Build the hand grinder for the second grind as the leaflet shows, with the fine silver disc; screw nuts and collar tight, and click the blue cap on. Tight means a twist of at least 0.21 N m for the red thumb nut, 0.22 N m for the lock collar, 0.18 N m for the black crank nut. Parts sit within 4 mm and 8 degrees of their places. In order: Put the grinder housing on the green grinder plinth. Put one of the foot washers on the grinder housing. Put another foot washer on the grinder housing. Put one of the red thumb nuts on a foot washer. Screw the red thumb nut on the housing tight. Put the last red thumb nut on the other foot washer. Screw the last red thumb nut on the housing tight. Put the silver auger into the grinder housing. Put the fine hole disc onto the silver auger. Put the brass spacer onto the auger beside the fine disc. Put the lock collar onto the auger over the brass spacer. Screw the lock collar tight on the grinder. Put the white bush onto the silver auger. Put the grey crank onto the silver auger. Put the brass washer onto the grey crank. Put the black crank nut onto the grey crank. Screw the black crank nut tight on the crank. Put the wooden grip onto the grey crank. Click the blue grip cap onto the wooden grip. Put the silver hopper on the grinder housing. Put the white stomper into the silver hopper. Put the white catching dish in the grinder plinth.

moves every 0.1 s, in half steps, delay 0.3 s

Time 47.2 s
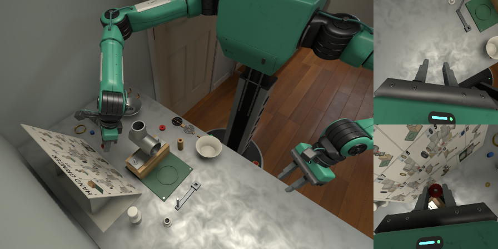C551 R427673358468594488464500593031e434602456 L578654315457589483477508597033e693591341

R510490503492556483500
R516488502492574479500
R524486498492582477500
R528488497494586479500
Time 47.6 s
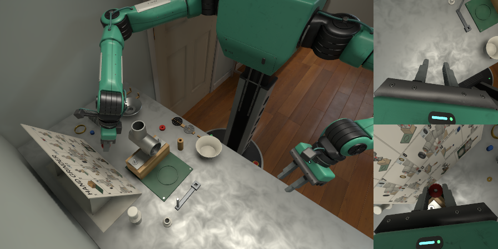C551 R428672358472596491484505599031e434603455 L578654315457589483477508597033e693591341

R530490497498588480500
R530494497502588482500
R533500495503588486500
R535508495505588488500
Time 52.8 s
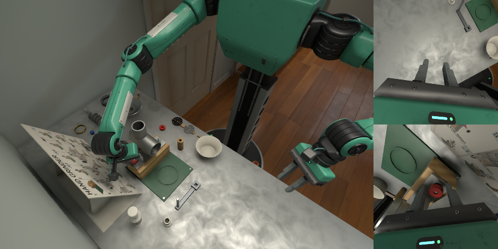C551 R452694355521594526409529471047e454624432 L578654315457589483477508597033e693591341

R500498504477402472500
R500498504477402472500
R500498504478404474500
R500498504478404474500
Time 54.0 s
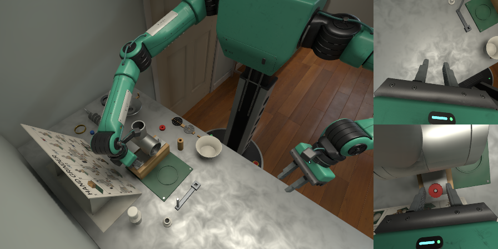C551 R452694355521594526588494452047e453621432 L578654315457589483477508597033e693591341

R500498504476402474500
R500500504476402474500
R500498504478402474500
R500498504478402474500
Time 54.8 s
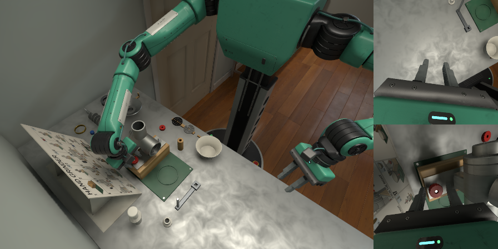C551 R452694355521594526545467583047e453620432 L578654315457589483477508597033e693591341

R500498502478402474500
R500498504482424478500
R500498504491464489500
hold
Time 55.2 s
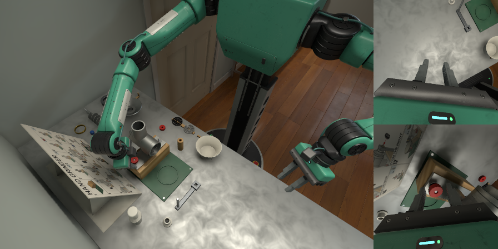C551 R452694355521594526471480594047e453620431 L578654315457589483477508597033e693591341

R502498504500500500500
R502498504500500500460
R500498504500500500460
R500498504500500500460
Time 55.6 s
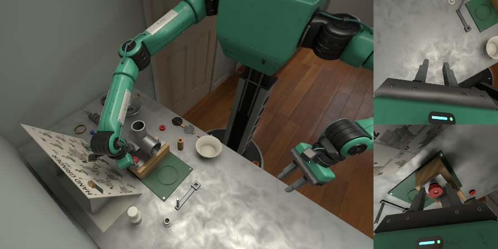C551 R452694356522594526456486589047e453620432 L578654315457589483477508597033e693591341

R500498504500500500490
R500498504505522507490
R500498504514560517490e509508495
R500498504520588524500
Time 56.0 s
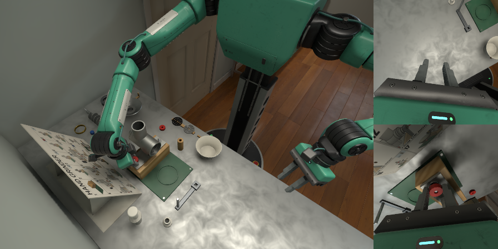C551 R452694355522594526456486588031e453620432 L578654315457589483477508597033e693591341

R500498504524596526500
R500500504526598527500
R500498504526598527500
R500498504526598527500
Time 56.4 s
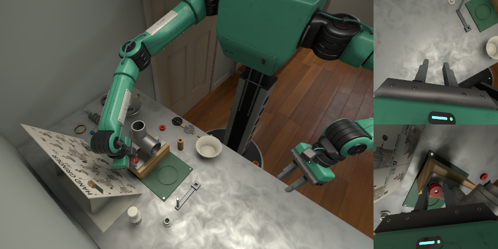C551 R452694355522594525512472595031e452621432 L578654315457589483477508597033e693591341

R500498504523598528500
R500498504523598528500
R500498504521596528500
R500498504521598528500
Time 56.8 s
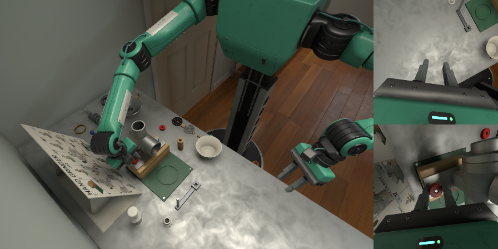C551 R452694355522594526577467555031e453621432 L578654315457589483477508597033e693591341

R500498502521598528500
R500498502523598528500
R500498502523598528500
R500498504523596528500
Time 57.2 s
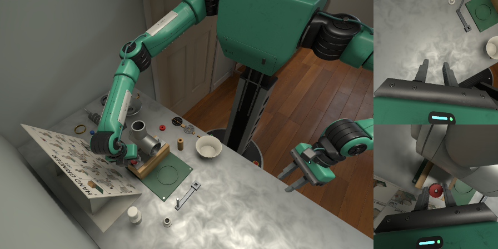C551 R452694355523594526597481484031e453622432 L578654315457589483477508597033e693591341

R500498504523596528500
R500500504523598528500
R500500504525598529500
R500498504525598529500e513508489
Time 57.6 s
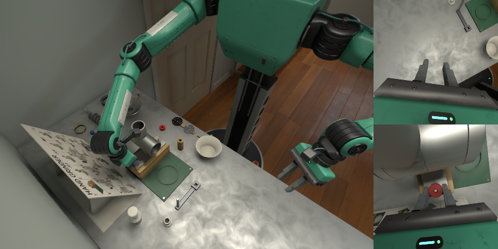C551 R452694355523594525569503428030e453622432 L578654315457589483477508597033e693591341

R500498504525598529500
R500498504526598527500
R500500504526598527500
R500500504526598527500
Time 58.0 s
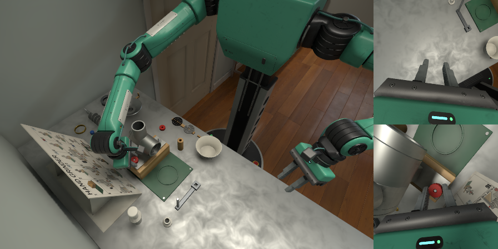C551 R452694355521595524491527404031e453623433 L578654315457589483477508597033e693591341

R500498502524598526500
R500498502524598526500
R500498502521598528500
R500498502516576522500
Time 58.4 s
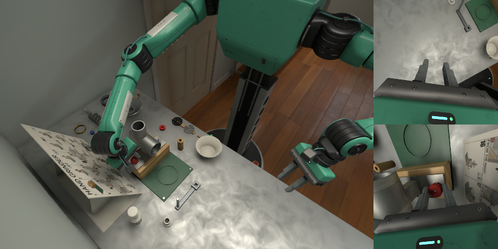C551 R452694356521594526433534434031e454624432 L578654315457589483477508597033e693591341

R500498502507538513500
hold
hold
R500498502500500500516
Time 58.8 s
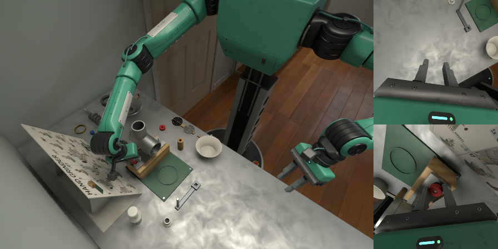C551 R452694356522594526404525491031e455624432 L578654315457589483477508597033e693591341

hold
hold
hold
R500498504498494500500
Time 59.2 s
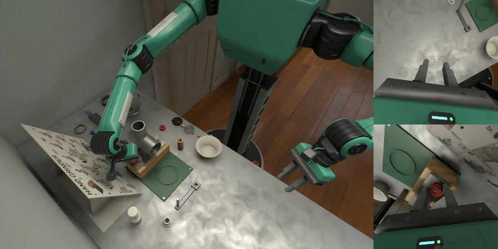C551 R452694355522594526403525492047e455624432 L578654315457589483477508597033e693591341

R500498504491460489500
R500498504482422478500
R500500504478404474500
R500500504476404474500
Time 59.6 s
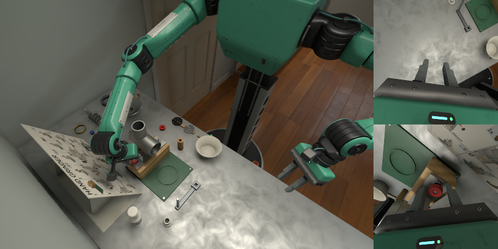C551 R452694355521594526406527480047e455624432 L578654315457589483477508597033e693591341

R502498504476404474500
R500496504476402474500
R500496502476402474500
R500498504476402474500
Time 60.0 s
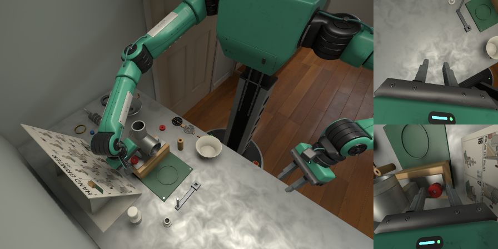C551 R452694356521594526450534420047e454623432 L578654315457589483477508597033e693591341

R500498504478402474500
R500498504478404474500
R502498502476404474500
R502500504477402472500
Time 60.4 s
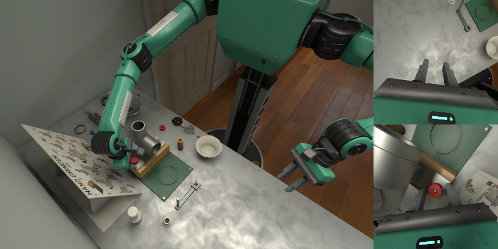C551 R452694355521594526524521405047e454622432 L578654315457589483477508597033e693591341

R500498504478402474500
R500498504478402474500
R500498504476404474500
R500498502477404472500
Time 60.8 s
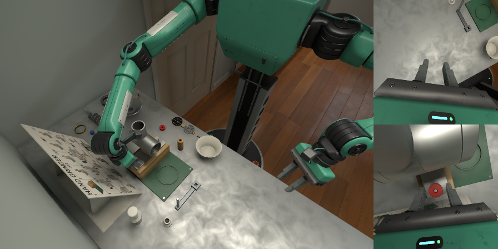C551 R452694355521594526583497445047e454622432 L578654315457589483477508597033e693591341

R500498504477402472500
R502498504476402474500
R500498504476404474500
R500498504478402474500
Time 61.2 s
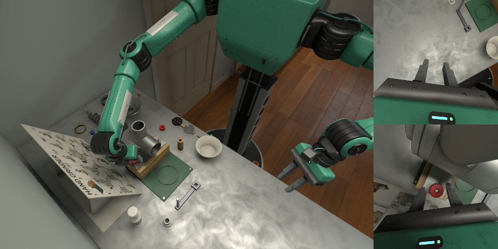C551 R452694355522594526595474516047e453621432 L578654315457589483477508597033e693591341

R500498504478402474500
R502498502476402474500
R502498502476404474500
R500498504479402472500
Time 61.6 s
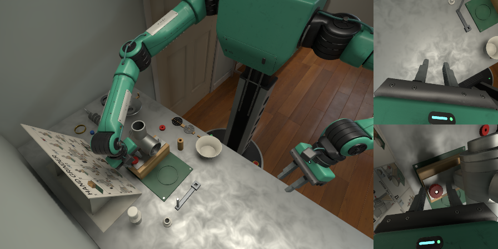C551 R452694356521594526553466578047e453621432 L578654315457589483477508597033e693591341

R500498504479402472500
R502498502478410476500
R502498504487444485500
R500498504497478494500
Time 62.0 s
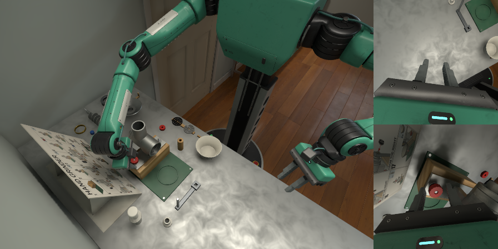C551 R452694356522594526480478595047e453620431 L578654315457589483477508597033e693591341

hold
R500498504500500500460
R500498504500502500460
R500498504498502500461
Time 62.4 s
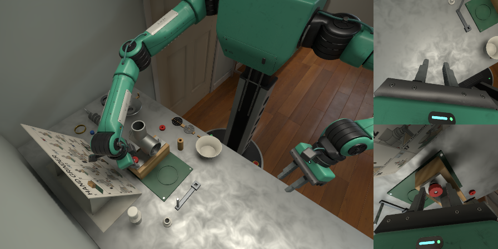C551 R452694355522594527455485588047e453620431 L578654315457589483477508597033e693591341

hold
R500498504502506502500
R500498504511540511500
R502498504518576522500e507508495
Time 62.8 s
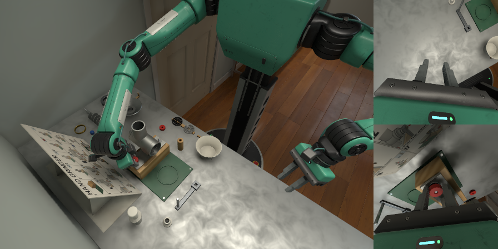C551 R452694355522594526456486589031e453620432 L578654315457589483477508597033e693591341

R500498504523594528500
R500498504525598529500
R500498504524598526500
R500498504524598526500
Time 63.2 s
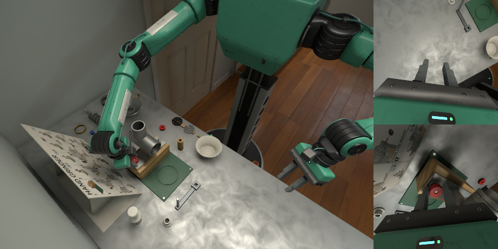C551 R452694355522594525503473596031e453621432 L578654315457589483477508597033e693591341

R500498504524598526500
R500498504524598526500
R500498504523598528500
R500498504523598528500
